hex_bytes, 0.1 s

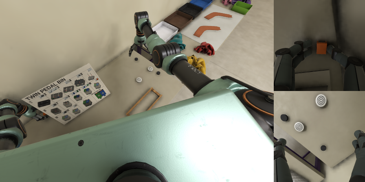R 26 546 581, 0 99 -13, -100 -1 -8, 126, tips 0 -84 140, 12 82 142, -12 83 141. L -734 739 136, 0 100 2, -48 -2 88, 33, tips 0 25 146, 12 -24 147, -12 -24 147. Base. Camera 756, 0 91 42, 100 0 0

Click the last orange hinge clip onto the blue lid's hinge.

800800800800800800000800800800800800800800800800800800800800800800D2D8007F280180080E800800810800800800800
